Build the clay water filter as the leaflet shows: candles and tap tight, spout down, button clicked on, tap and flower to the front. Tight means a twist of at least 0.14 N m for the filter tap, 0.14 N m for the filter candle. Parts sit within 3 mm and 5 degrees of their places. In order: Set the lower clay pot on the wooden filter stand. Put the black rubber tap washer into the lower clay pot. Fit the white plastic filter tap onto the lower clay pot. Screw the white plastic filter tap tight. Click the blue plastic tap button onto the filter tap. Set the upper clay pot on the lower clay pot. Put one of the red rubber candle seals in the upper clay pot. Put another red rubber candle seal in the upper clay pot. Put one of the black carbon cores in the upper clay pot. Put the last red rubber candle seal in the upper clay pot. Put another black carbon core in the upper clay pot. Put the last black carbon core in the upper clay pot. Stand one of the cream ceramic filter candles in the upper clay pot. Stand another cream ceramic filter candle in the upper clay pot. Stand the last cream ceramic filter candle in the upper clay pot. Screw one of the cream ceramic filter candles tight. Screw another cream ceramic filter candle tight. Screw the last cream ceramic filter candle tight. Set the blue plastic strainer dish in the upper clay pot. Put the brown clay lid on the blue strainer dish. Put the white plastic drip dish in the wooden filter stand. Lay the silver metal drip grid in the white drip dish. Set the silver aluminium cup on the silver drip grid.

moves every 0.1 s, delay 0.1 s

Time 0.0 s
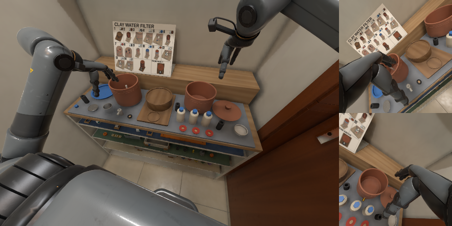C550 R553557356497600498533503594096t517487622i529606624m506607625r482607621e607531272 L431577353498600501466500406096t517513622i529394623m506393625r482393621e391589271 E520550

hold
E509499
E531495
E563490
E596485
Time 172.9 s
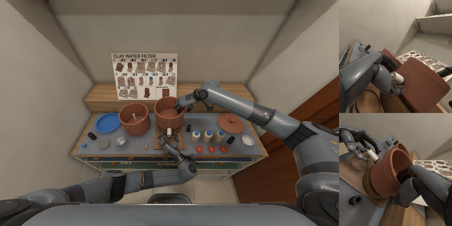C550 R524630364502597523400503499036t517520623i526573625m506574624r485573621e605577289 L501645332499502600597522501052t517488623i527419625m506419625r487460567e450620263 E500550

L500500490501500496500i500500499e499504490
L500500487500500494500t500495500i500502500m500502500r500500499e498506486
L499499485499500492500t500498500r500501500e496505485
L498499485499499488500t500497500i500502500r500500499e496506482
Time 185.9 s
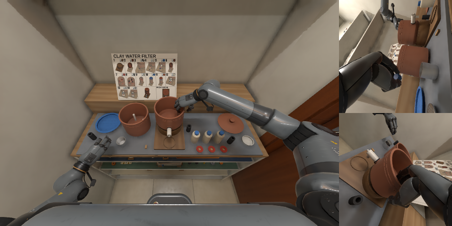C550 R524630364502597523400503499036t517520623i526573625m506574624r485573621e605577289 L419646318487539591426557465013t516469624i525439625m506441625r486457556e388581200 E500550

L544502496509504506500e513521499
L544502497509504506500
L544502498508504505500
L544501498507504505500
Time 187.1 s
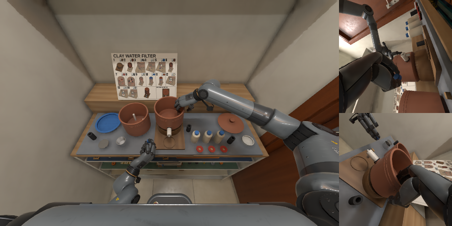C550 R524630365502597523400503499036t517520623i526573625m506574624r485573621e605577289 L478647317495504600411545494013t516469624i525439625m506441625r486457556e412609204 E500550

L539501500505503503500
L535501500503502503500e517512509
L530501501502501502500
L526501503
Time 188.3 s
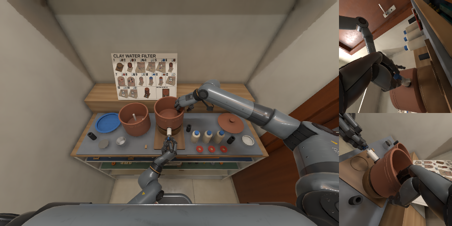C550 R524630365502597523400503499036t517520623i526573625m506574624r485573621e605577289 L501647321499497600409542500013t516469624i525439625m506441625r486457556e426618211 E500550

hold
hold
hold
Rt500505500i499494500m500496500r500496500 Lt503485495i500507497m500508496r500501501
Lt504477491i499511496m500512494
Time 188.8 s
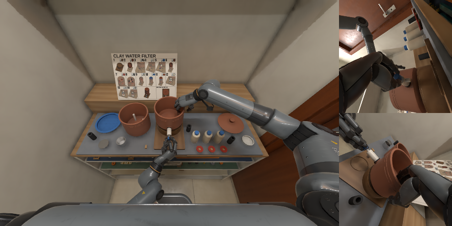C550 R524630365502597523400503499035t517521623i526572625m506573624r485573621e605577289 L501647322499497600409542500012t517469624i525439624m506441625r486457556e426619211 E500550

Ri499494500m500496500r500496500 Lt504475491i499512496m500513494
Rt500504500i499494500m500496500r500496500 Lt503476491i499513496r500499500
Rt500504500i499494500m500496500r500496500 Lt502476491
Ri499494500m500496500r500496500 Li499513495
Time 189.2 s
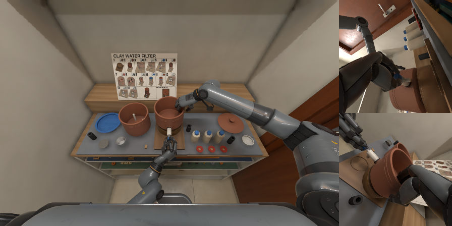C550 R524630365502597523400503499022t517527623i525564625m506567624r486567621e605577289 L501647322499497600409542500011t518468623i525439625m506442624r486457557e426619211 E500550

Rt500504500i499494499m500496500r500496500 Lr500500499
Rt500504500i499494499m500496500r500496500
Rt500504500i499494500m500496500r500496500
Rt500504500i500498500m500495500r500496500
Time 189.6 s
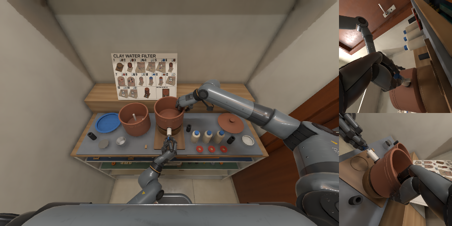C550 R524630365502597523400503499012t517531624i524558625m506563624r486563621e605577289 L501647322499497600409542500011t517468623i525440624m506442624r486457556e426619211 E500550

Rt500504500i500501500m500495500r500496500
Rt500504500m500495500r500500501
Rt500504500m500495500r500501500
Rt500499500m500498500
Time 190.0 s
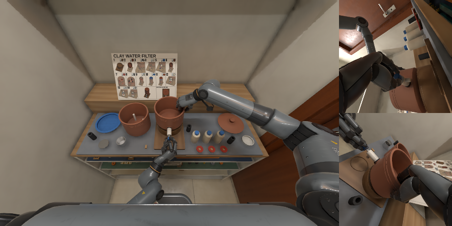C550 R523630365502597523400503499006t517535624i525559625m506558625r486562621e605577289 L501647322499497600409542500011t517468623i525440624m506442624r486457556e426619211 E500550

Rt501509497i500494498m500498498r500497499
Rt502518493i499489496m500495497
Rt503525489i499486494m500493496r500496499
Rt503521491i499488495
Rt503523491i499487495m500493497r500496499
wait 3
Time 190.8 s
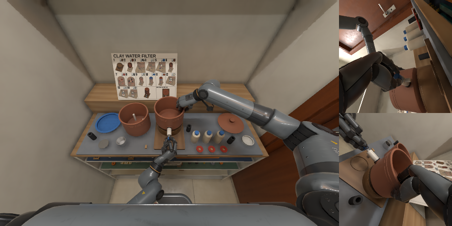C550 R524630365502597523400503499003t516538623i524556624m506557624r486561621e605577289 L501647322499497600409542500011t517468623i525440624m506442624r486457556e426619211 E500550

R500500500
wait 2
L499500500498502500500
L497499501497503500500
R500501500 L497499501499502500500
L499499501500501500500
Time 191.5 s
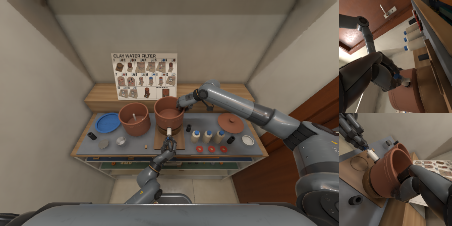C550 R524630365502597523400503499003t516537623i524556624m506557624r486561621e605577289 L501647322501500600409542501011t517468623i525440624m506442624r486457556e424618211 E500550

L500500502
R500502500 L500500503
L500500503
L500500503
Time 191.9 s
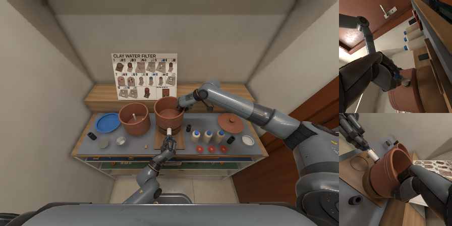C550 R523630365502597523400503499003t516537623i524556624m506557624r486561621e604577289 L501647323502500600409542502011t517468623i525440624m506442624r486457556e424618212 E500550

hold
L501500501
hold
Rt504522491r500495498
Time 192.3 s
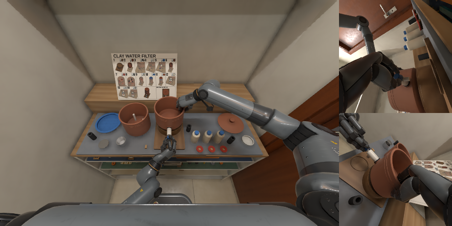C550 R523630365502597523400503499003t516537623i524556624m506557624r486560621e605577289 L501647323502500600409542502011t517468623i525440624m506442624r486457556e424618213 E500550

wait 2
L500500501
hold
L499500502
hold
L500500502
L500500502
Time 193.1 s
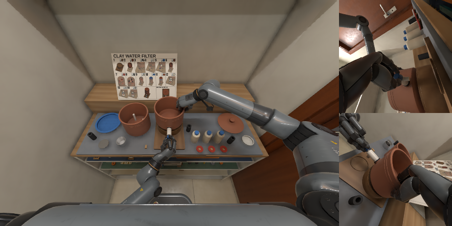C550 R523630365502597523400503499003t516537623i524556624m506557624r486560621e604577289 L501647324502500600409542502011t517468623i525440624m506442624r486457556e424619213 E500550

L500500503
hold
L500500502
Lt501476491
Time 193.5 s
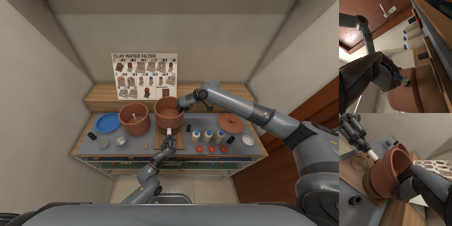C550 R523630365502597523400503499003t516537623i524556624m506557624r486560621e604577289 L501647325502500600409542502011t517468623i525440624m506442624r486457556e425619214 E500550

L500500502
L500501502
L500500502
hold
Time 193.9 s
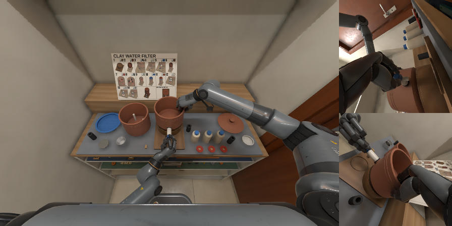C550 R523630365502597523400503499003t516537623i524556624m506557624r486560621e604577289 L501647325502500600409542502011t516468623i525440624m506442624r486457556e425619214 E500550

hold
L500500503
hold
hold
L500500504
hold
L500501505
Rt505522491i499488495
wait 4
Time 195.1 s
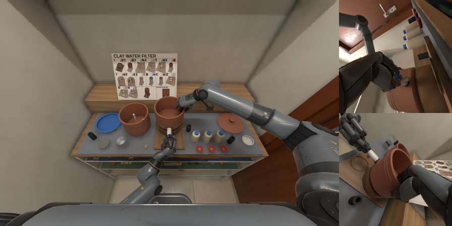C550 R524630365502597523400503499003t517537623i524556624m506557624r486560621e604577289 L501647325502500600409542502011t516468623i525440624m506442624r486457556e425619214 E500550

L500500504t503475491
L500500503
L500500502
L500500501
hold
L500501500
hold
L500500500
hold
hold
L500500499
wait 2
Lt504475491
hold
L500500499
hold
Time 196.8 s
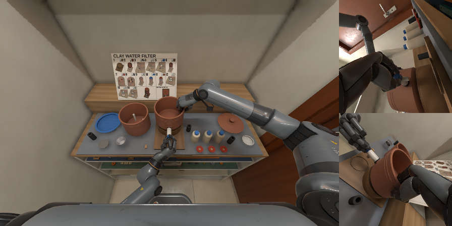C550 R523630364502597523400503499003t517537623i524556624m506557624r486560621e605577289 L501647325502500600409542502011t516468623i525440624m506442624r486457556e425619213 E500550

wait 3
R500501499
R500500499
hold
R500499499
hold
R500498498
hold
hold
L500500499
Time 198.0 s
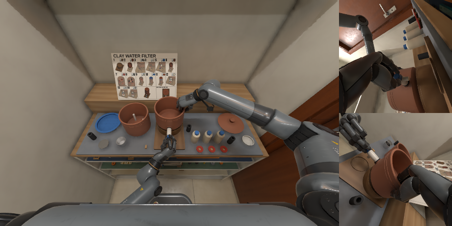C550 R524630364502597523400503499003t517537623i524556624m506557624r486560621e605577288 L501647324502500600409542502011t516468623i525440624m506442624r486457556e425619213 E500550

hold
hold
R500499498 L501500499
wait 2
L502500499
R499499498
hold
L502500499
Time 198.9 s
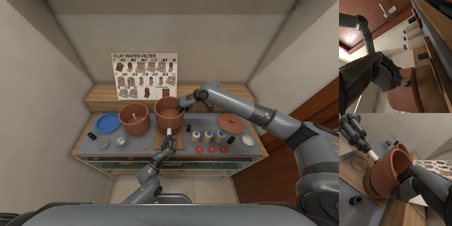C550 R524630364503597523400503499003t517537623i524556624m506557624r486560621e605577288 L501647324502500600409542501011t516469623i525440624m506442624r486457556e425619213 E500550

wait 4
L501500499
R499499499t502517493i499491496m500495497r500497499 L500500500t503480493i499509497m500509496
Rt501506498i500497499m500498499r500499500 Lt501493498i500503499m500503499
Rt500499500i500501500m500501500r500501500 Lt500501500i500499500m500499500
R500499499i500501500m500502500r500502500 Lt500501500i500499500m500499500
Rt501499500i500502500m500502500r500502500 Lt500501500i500498500m500498500
Rt501499500i500502500m500503500r500503500 Lt500502500i500498500m500498500
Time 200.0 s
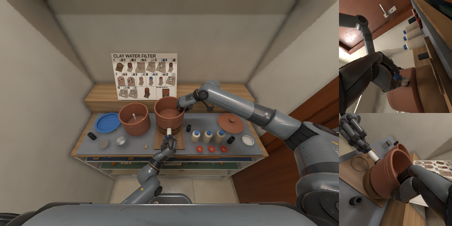C550 R524630364502597523400503499007t517534623i524558624m506559624r486562621e605577288 L501647325502500600409542502016t516471624i525438624m506440625r486457556e425619213 E500550

Rt500495500i501506500m500506500r499506500 Lt500504500i500495500m500494500r500501502
Rt500494500i501506500m500506500r500505500 Lt501503500m500493500r500501505
R500500500r500502500 Lt501501500r500501505
Ri500503500 Lt501499500m500498500r500501505
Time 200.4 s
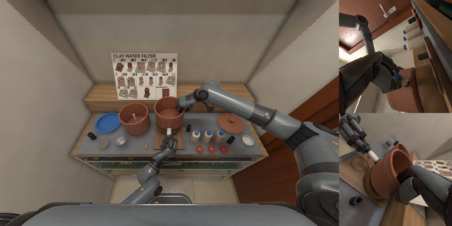C550 R524630364502597523400503499019t517529623i525564624m506565624r486567621e605577288 L501647325502500600409542502025t517475624i525434624m506433625r487458560e425619213 E500550

Rt500497500i500503500m500502500r500501500 Lt500501500i500497500m500498500r500501505
Rt500494500i501506500m500506500r500504500 Lt500503500i500496500m500497500r500501505
Rt500495500
Rr500503500 Lm500498500
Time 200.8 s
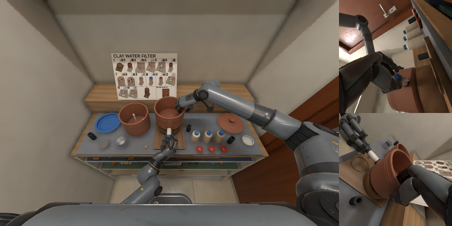C550 R524630364502597523400503499029t517524623i526569624m506570624r485569621e605577288 L501647325502500600409542502029t517476624i526430624m506430625r487459566e425619213 E500550

Rt500498500r500502500 Li500499500m500498500
R500499500t500499500 L500500498t500501500m500499500
R500497500t500498500i500502500m500501500r500502500 L500500496t500502500i500498500m500498500
R500494500 L500500493
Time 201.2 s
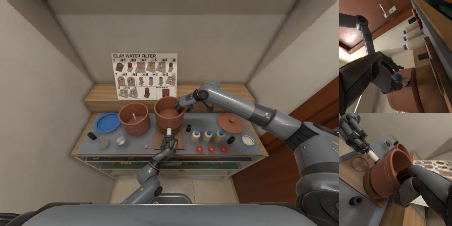C550 R524629364502597523400503499032t517523623i526571624m506571624r485572621e605577288 L501647324502500600409542502032t517477624i526429624m506429625r487459566e425619212 E500550

R500493500t500497500i500503500m500503500r500503500 L500500491t500502500i500498500m500498500
R500490500 L499500488t500502500i500498500m500498500
R500488500t500497500i500503500m500503500r500503500 L498500486499500500500t500502500i500498500m500498500
R500487500 L495499487497500501500t500503500i500497500m500497500
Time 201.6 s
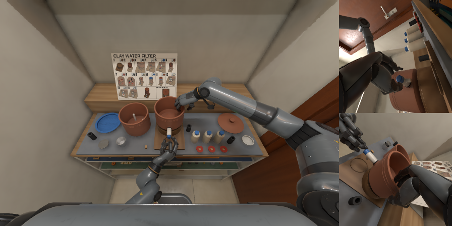C550 R524625364502597523400503499038t517520623i526574624m506574624r485575621e606575288 L501647319502501600409542501037t517480624i526426624m506426625r487459566e424617209 E500550

R500488499t500497500i500502500m500502500r500502500 L492498489494500502500
R500488499 L487497493491500502500t500503500i500498500m500498500
R499488499t500498500i500502500m500502500r500502500 L483496496488500503500i500498500m500498500
R499489499r500501500 L480496499485500503500
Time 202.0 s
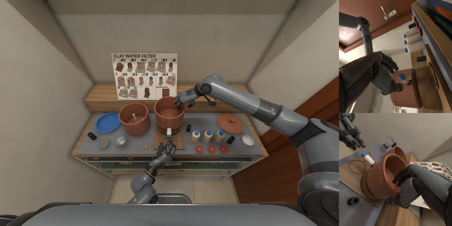C550 R523620363502597523400503499042t517517623i526576624m506576624r485577621e606573289 L495646315502514599408538496042t517483624i526424624m506424625r487459566e422613200 E500550

R500489499t500499500r500501500 L478496501483500503500t500502500
R501489499 L477496502482499504500t500501500
R500489499t500499500i500501500m500501500r500501500 L477496502482499504500t500501500i500499500m500499500
R499489498t500499500 L477494503483500504500e514497488
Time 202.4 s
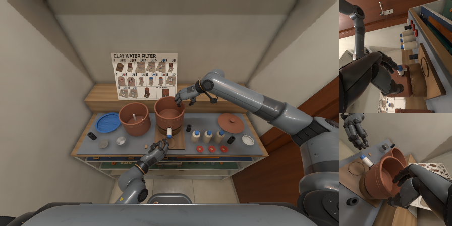C550 R523615363502597523400503499044t517516623i526577624m506577624r485577621e607571289 L485646315500540592406531486045t517484624i526423624m506422625r487459566e425609192 E500550

R497490498500501500500t500499500r500501500 L476492505483500504500t500501500e514501494
R495491498500502499500 L474490507482500504500
R493493498500503499500 L473488510482499504500
R490495497500504499500 L472484513482499504500
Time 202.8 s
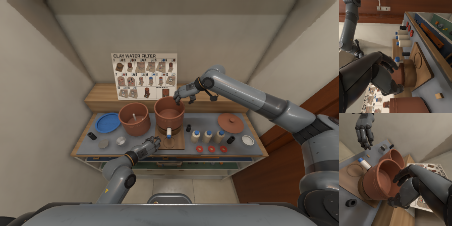C550 R522611362504597523400503502046t516516623i526578624m506578624r485578621e607570290 L474642317497563578404521479046t516484624i526422624m506422625r487459566e428610193 E500550

R487495496500504499500 L471482515482500505500
R486496495501504499500 L470480517482500505500e483514543
R485497495501505499500 L470480519482500504500e481512549
R482497495500506499500 L471481520484501504500e476507553
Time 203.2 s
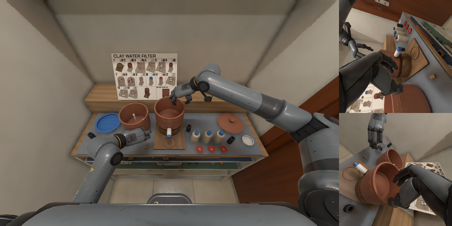C550 R516609360507597524401505509046t516516623i526578624m506578624r485578621e605570291 L460634324492581558403509475046t516485624i526422624m506422625r487459566e420616211 E500550

R479497495500507499500 L471482522486503505500e474501554
R475498495501508499500 L471485524489507504500e475496552
R471499494501509498500 L473487526492510504500e478491549
R467499492500510498500 L474490529495514504500e481488547
